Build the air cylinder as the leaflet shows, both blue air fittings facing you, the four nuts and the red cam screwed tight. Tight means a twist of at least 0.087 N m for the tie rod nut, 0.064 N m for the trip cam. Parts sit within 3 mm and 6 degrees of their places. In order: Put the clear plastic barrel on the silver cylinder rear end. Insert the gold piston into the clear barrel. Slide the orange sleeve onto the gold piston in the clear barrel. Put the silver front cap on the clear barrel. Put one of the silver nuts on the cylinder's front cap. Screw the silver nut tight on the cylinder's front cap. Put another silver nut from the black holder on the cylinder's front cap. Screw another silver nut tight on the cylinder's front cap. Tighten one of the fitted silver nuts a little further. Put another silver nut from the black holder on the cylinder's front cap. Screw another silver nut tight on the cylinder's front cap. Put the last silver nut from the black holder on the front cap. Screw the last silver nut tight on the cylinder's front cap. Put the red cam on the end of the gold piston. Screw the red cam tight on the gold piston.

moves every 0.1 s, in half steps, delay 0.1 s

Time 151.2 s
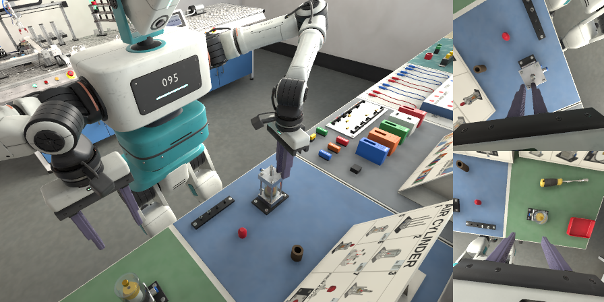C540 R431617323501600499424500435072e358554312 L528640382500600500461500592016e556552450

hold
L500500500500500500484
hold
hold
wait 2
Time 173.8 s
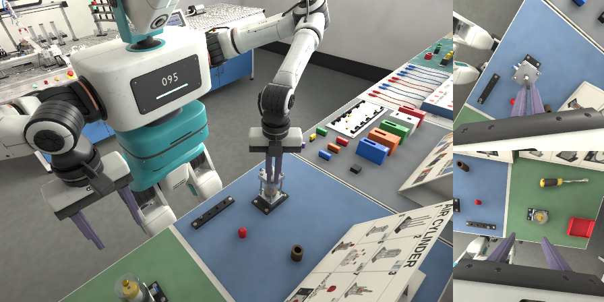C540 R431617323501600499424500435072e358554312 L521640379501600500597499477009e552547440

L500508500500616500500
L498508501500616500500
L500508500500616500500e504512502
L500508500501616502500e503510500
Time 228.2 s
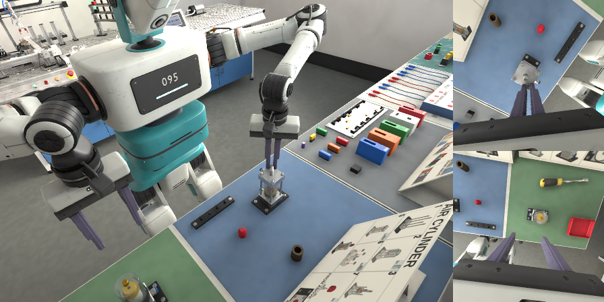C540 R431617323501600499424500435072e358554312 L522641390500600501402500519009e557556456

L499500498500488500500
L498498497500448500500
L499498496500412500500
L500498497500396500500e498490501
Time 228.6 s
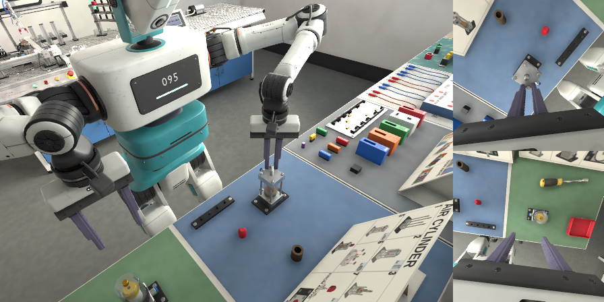C540 R431617323501600499424500435072e358554312 L522641390500600501400500502016e557556456

L499500498500392500500
L498500501500392500500
L500500500500392500500e500494503
L501500502500392500500
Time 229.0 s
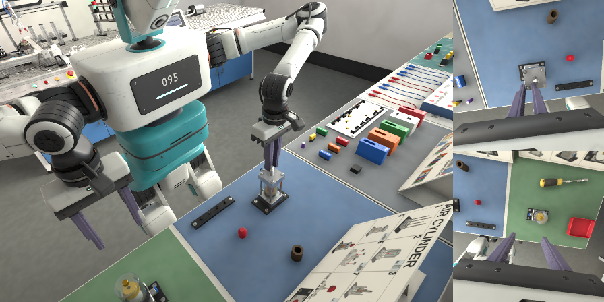C540 R431617323501600499424500435072e358554312 L524641391500600500423500436016e557555455

L500500500500392500500e498490501
L500500500500392500500
L500500500500392500500
L500500500500392500500e497488500
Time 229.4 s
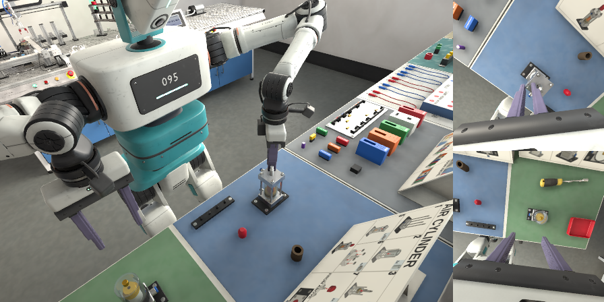C540 R431617323501600499424500435072e358554312 L524641393500600500505500400016e557553455

L500500500499394498500
L500500500499394498500
L500500500500392500500e497490500
L502500499498392501500
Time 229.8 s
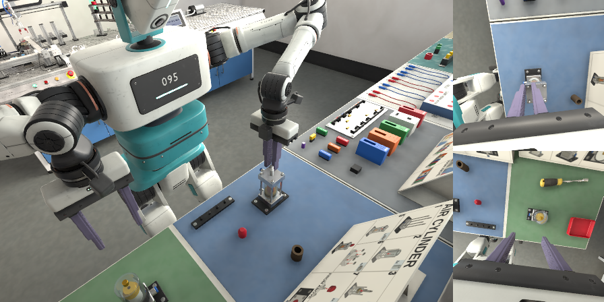C540 R431617323501600499424500435072e358554312 L523641394501600500576499435016e556551455

L502500499500392500500
L500500500500392500500e496488495
L500500500500392500500
L500498500500392500500
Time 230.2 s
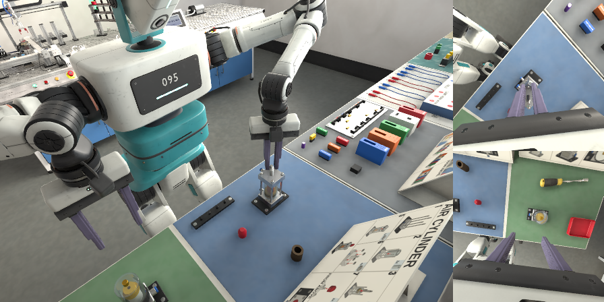C540 R431617323501600499424500435072e358554312 L521641394500600500599500512016e555549454

L500500500500392500500e494488492
L500500500500392500500
L500500500500392500500
L500500500500394500500e493486495
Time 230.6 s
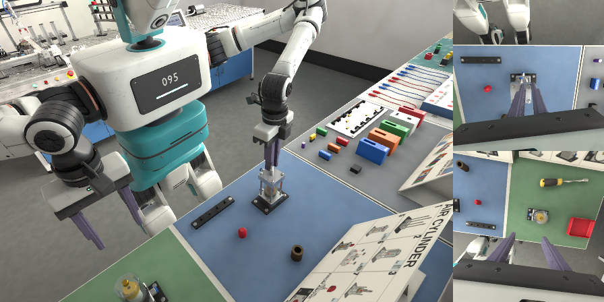C540 R431617323501600499424500435072e358554312 L520641392500600500558500581016e554546454

L500500500500398500500
L500500500500414500500
L500500503500436500500
L500498503500460500500
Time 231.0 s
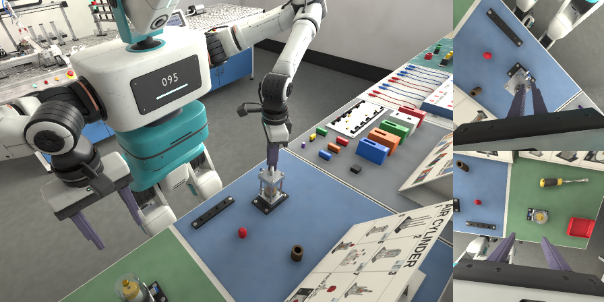C540 R431617323501600499424500435072e358554312 L520641391500600500488500599016e553544453

L500498500500478500500
L500500500500490500500
hold
hold
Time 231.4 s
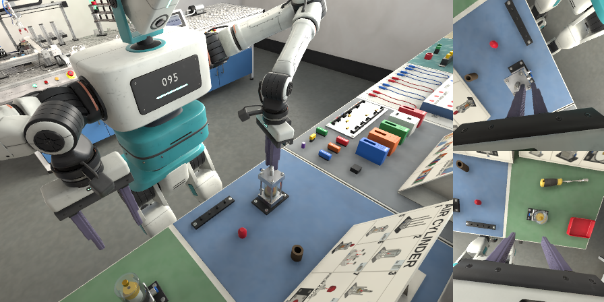C540 R431617323501600499424500435072e358554312 L520640391500600500467500594016e553543453

L500500500500500500484
hold
hold
hold
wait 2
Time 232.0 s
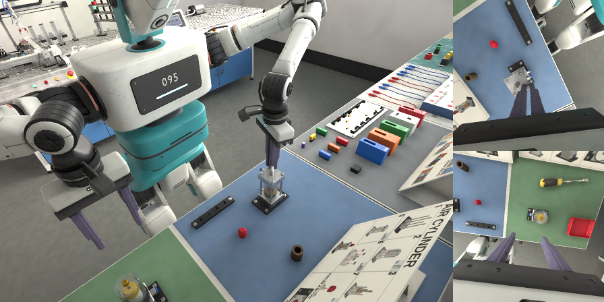C540 R431617323501600499424500435072e358554312 L520640391500600500467500594009e553543453

hold
L500500497500530500500
L499500498500578500500e500502497
L499500498500606500500
L499500498500614500500
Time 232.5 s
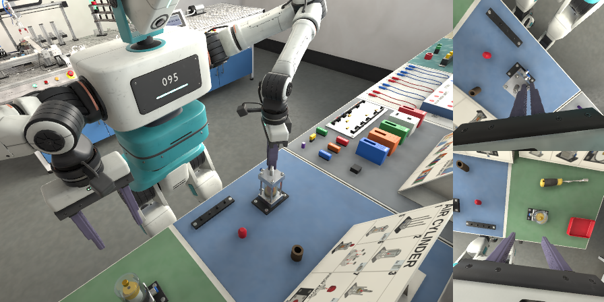C540 R431617323501600499424500435072e358554312 L520640392500600501505499600009e553544453

L499500498500614500500
L500500497498614501500e504512505
L500500497498614501500
L499502498498614501500
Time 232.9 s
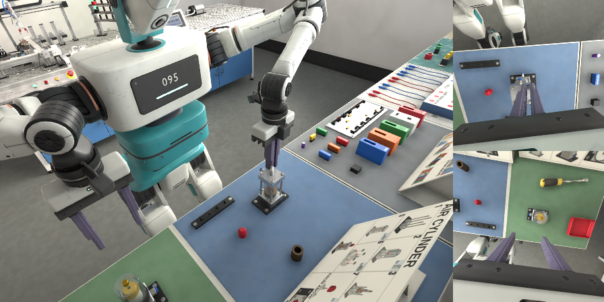C540 R431617323501600499424500435072e358554312 L520640393501600501572499569009e554547454

L499502498500614500500e505510503
L499502498500614500500
L499502498498614501500
L500502497498616501500e503510507
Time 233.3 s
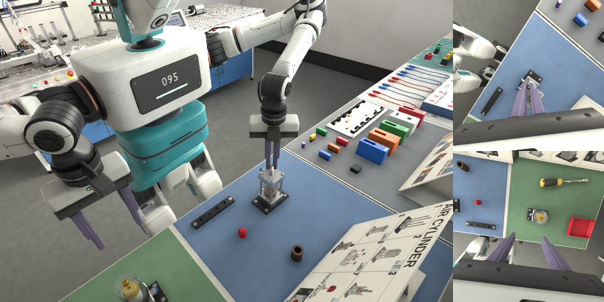C540 R431617323501600499424500435072e358554312 L522640394501600500598499479009e555549454

L500500497500616500500
L500500497500614500500
L499500498500614500500e504506505
L499500498498614501500
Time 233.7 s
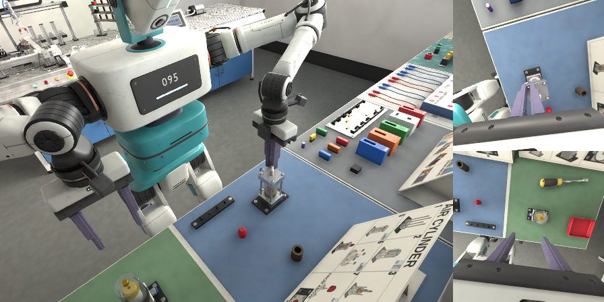C540 R431617323501600499424500435072e358554312 L524641394500600500546500411009e556552456

L498500497500614500500
L498500497500614500500e503508500
L498500497500614500500
L498500497500614503500
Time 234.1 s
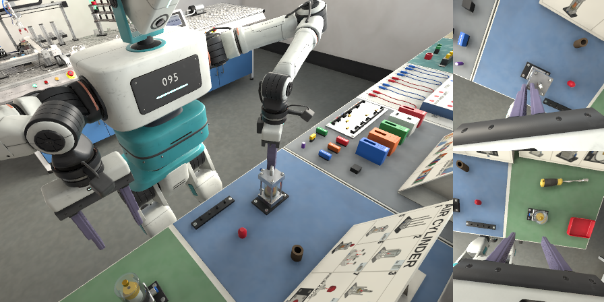C540 R431617323501600499424500435072e358554312 L524641392500600500462500408009e557553456

L498500497500614503500e502508499
L499500498498614501500
L499500498498614501500
L497500500500614500500e500504497
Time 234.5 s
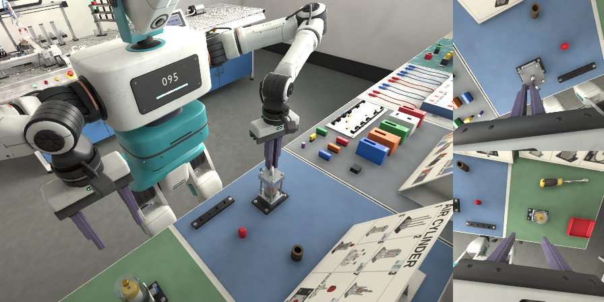C540 R431617323501600499424500435072e358554312 L523641390499600501405499470009e557555456

L497500500500584500500
L497500500500538500500
hold
hold
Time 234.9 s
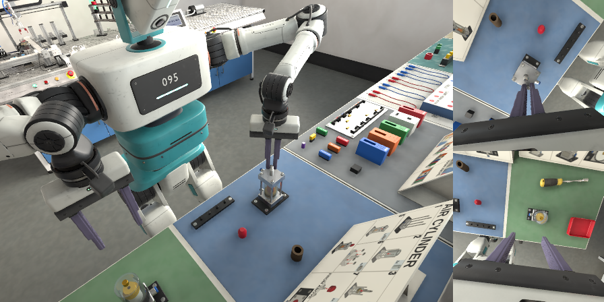C540 R431617323501600499424500435072e358554312 L522641390500600501402500519009e557556455

L497500500498500501514
L497500500498500501507
hold
hold
hold
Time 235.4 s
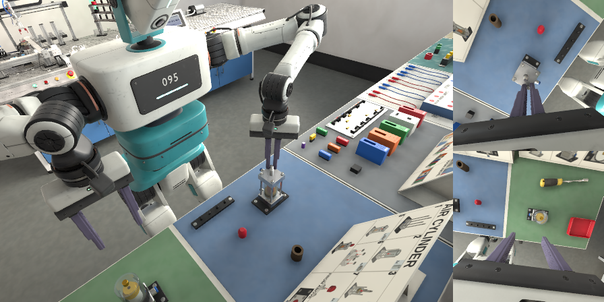C540 R431617323501600499424500435072e358554312 L522641390500600500402500519016e557556456

hold
L500500500500488500500
L500500500500450500500
L500500500500412500500e498494497
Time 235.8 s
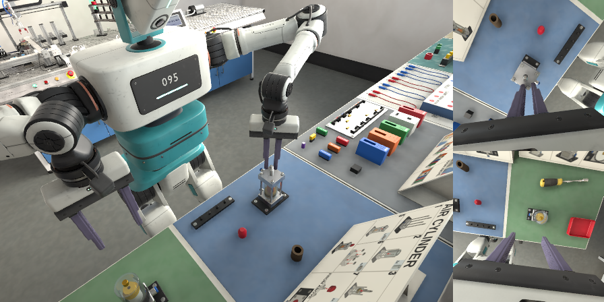C540 R431617323501600499424500435072e358554312 L522641390499600500401499515016e557556456

L500500500500394500500
L501500502500392500500e497492500
L501502502500392500500
L502500499500392500500
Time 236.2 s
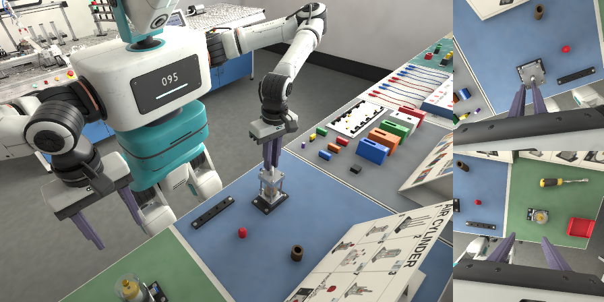C540 R431617323501600499424500435072e358554312 L523641391500600500417500445016e557555456

L500498500500392500500e497490500
L500498500500392500500
L499500498498392501500
L500500500498392501500e497490500
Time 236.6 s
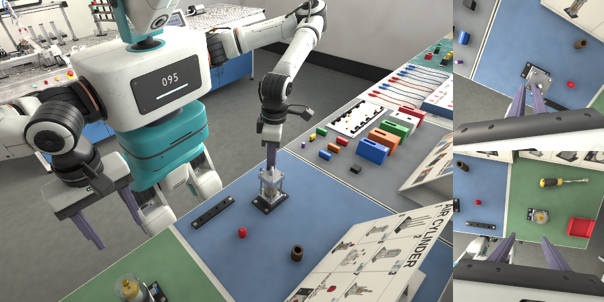C540 R431617323501600499424500435072e358554312 L524640392500600500484500401016e557553456

L500500500500392500500
L500500500500394500500
L500502500500394500500e496492495
L500500500500392500500
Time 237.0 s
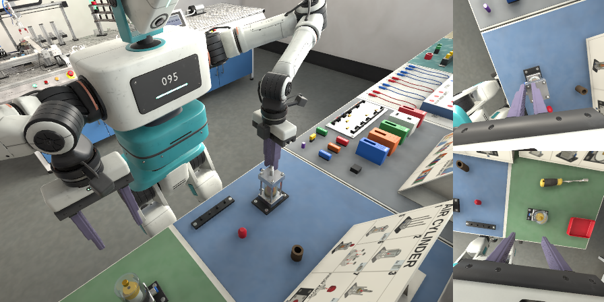C540 R431617323501600499424500435072e358554312 L523641394500600499561499421016e556552455

L500500500500392500500
L500500500500392500500e497486500
L500500500500392500500
L500500500500392500500
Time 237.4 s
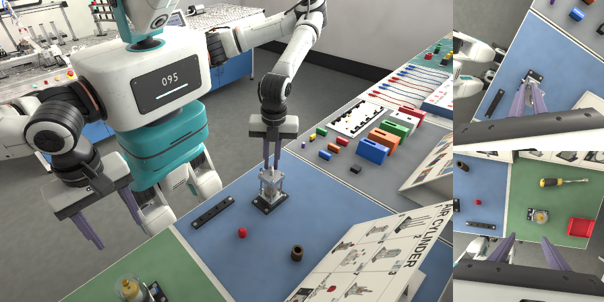C540 R431617323501600499424500435072e358554312 L522641394500600500598500481016e555549455

L500500500500392500500e497488500
L500500500500392500500
L500500500500392500500
L500500500500394500500e495488497
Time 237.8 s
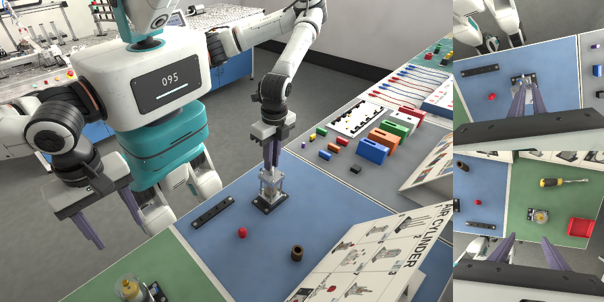C540 R431617323501600499424500435072e358554312 L520641393500600500574500567016e555547454

L502500499500394500500
L502500499500396500500
L500502500500414500500
L500502500502436499500e495490491
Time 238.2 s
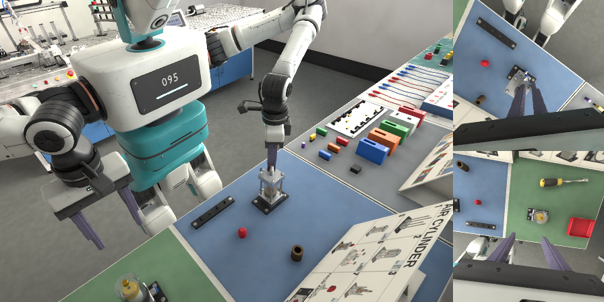C540 R431617323501600499424500435072e358554312 L520641391500600500502500600016e554545453

L500500500502460499500
L500500500500478500500
L500500500500490500500
hold
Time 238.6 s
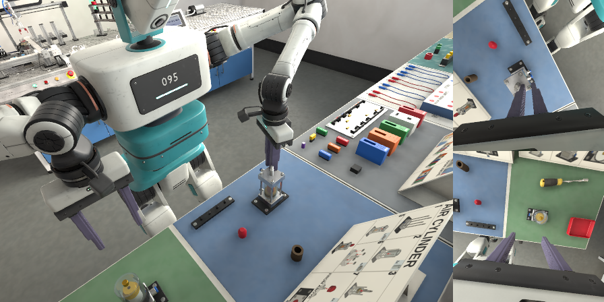C540 R431617323501600499424500435072e358554312 L520641391500600501470499595016e553544453

hold
L500500500500500500484
hold
hold
hold
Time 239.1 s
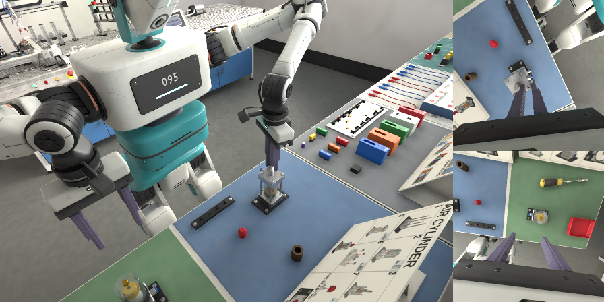C540 R431617323501600499424500435072e358554312 L520641391500600501467499594016e553544452

hold
hold
hold
L500500497500530500500
L500500497500578500500
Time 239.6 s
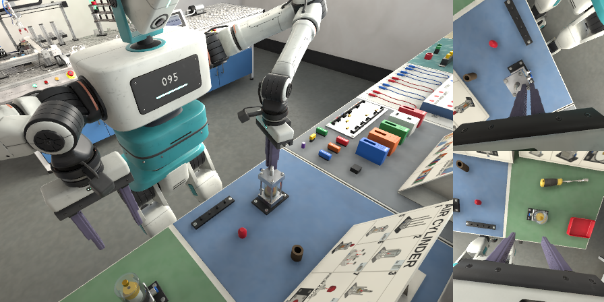C540 R431617323501600499424500435072e358554312 L520641391500600501470499595009e553544453

L500500497498606501500e504510505
L500500497498614501500
L502500496498616501500
L502500496498616501500e504510505
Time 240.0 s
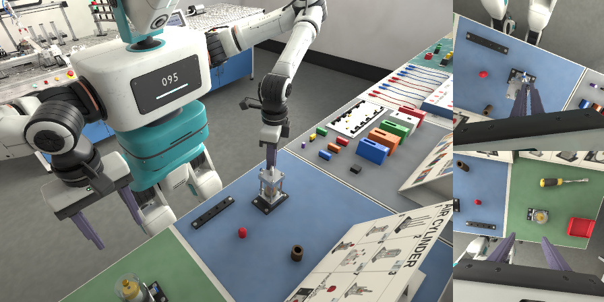C540 R431617323501600499424500435072e358554312 L520641393500600501546499589009e554546453

L502500496497616500500
L502500496497616500500
L502500496499616498500
L502500496500616500500e503508500
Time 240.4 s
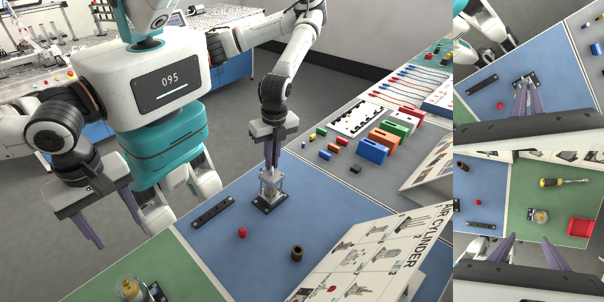C540 R431617323501600499424500435072e358554312 L521641394501600500598499522009e555549454

L500500497498614501500
L500500497498614501500
L500500497498616501500e502508503
L499500496498616501500
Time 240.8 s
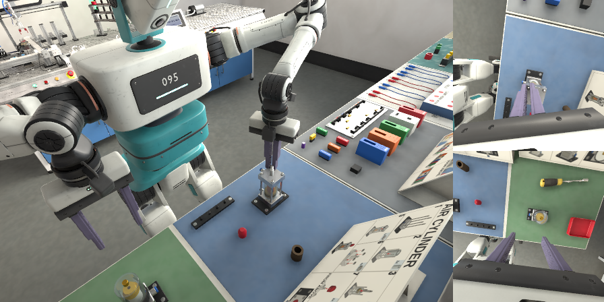C540 R431617323501600499424500435072e358554312 L523641394500600500580500440009e556551455

L499500496500616500500
L499498496498616501500e501508502
L499500496498614501500
L500500497498614501500
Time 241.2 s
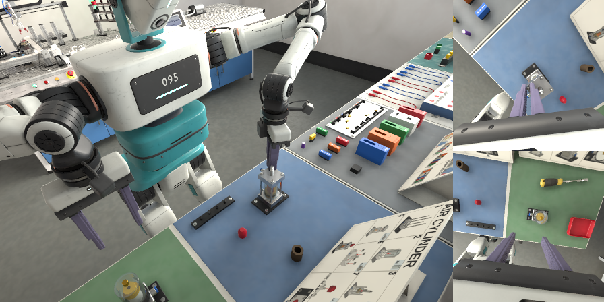C540 R431617323501600499424500435072e358554312 L524641393499600500505500400009e557553456

L500500497498616501500e502506503
L500498497498616501500
L500498497499614498500
L500498497499614498500e502504499
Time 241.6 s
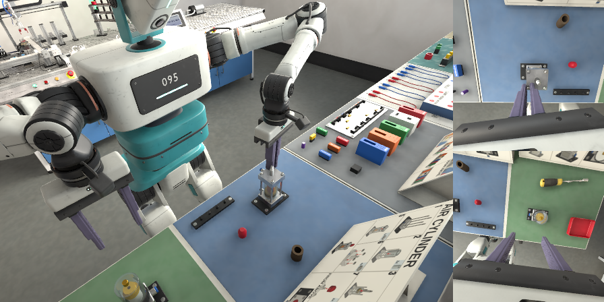C540 R431617323501600499424500435072e358554312 L524641391499600501426500432009e557555456

L500498497500614500500
L502498499500614500500
L502498499498584501500e501502504
L502498499497538500500
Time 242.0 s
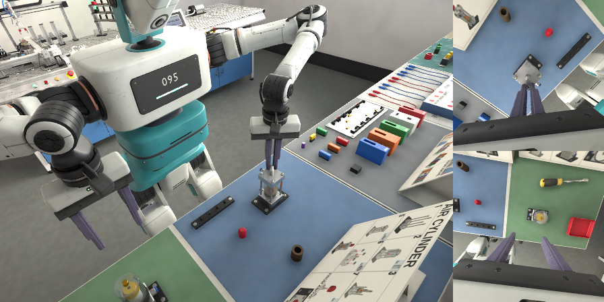C540 R431617323501600499424500435072e358554312 L522641390499600501400499510009e557557455

hold
hold
L502498499500500500514
L502498499500500500507
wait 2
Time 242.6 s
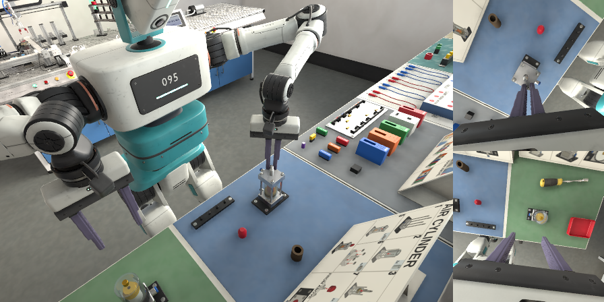C540 R431617323501600499424500435072e358554312 L522641390499600500402499519009e557556456

hold
hold
L498500501500488500500
L498500501500450500500
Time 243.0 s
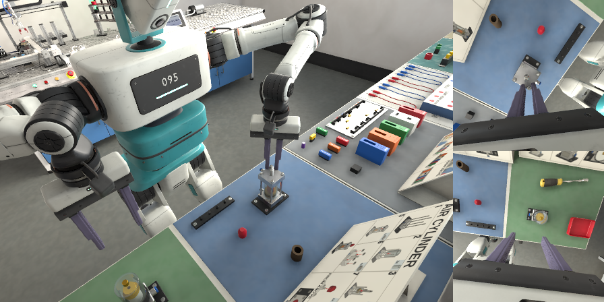C540 R431617323501600499424500435072e358554312 L522641390499600500402499519016e557556456

L500500500500412500500
L500502500500394500500e498494497
L500502500500392500500
L498500501500392500500e497490500
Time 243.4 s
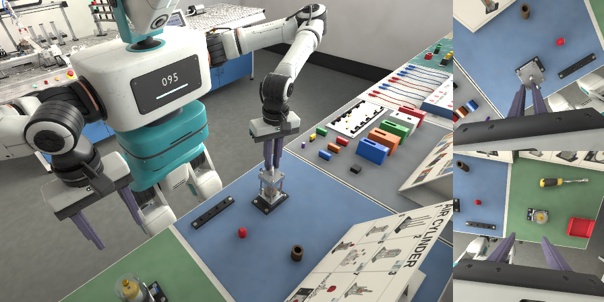C540 R431617323501600499424500435072e358554312 L523641390500600500407500463016e557556456

L497500500501392502500
L499500498501392502500
L502500499500392500500e498492497
L500500500500392500500
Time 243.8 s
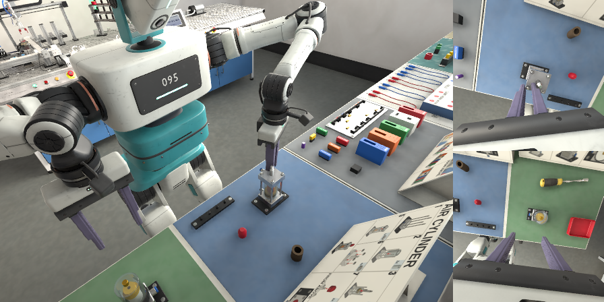C540 R431617323501600499424500435072e358554312 L524641392499600500464500407016e557554456

L498500501500392500500
L500500500500392500500e497490500
L502498499500394500500
L502498499499394498500
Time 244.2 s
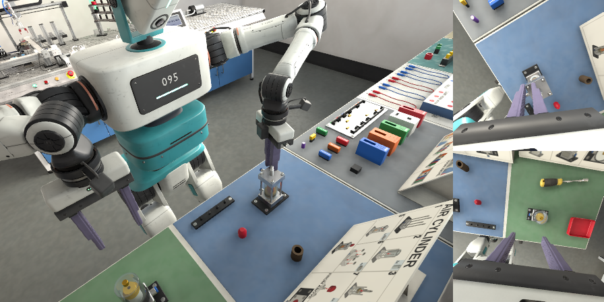C540 R431617323501600499424500435072e358554312 L523641393500600500544500410016e556552455

L500500500499392498500e497486500
L500502500500392500500
L500500500500392500500
L501500502500392500500e497490500
